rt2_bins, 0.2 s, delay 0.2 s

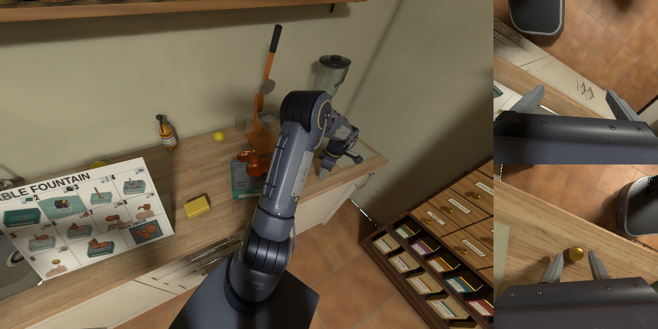R 24 -668 40, 0 0 -100, 1 100 0, 44. L 392 397 213, 0 0 -100, 0 100 0, 110. Base. Head -54 48. Camera 17 -65 639, 39 -54 -74, -81 -59 0

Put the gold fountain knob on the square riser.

0 128 128 122 128 128 128 153 128 128 128 128 128 128 0 128 128 128 128 128
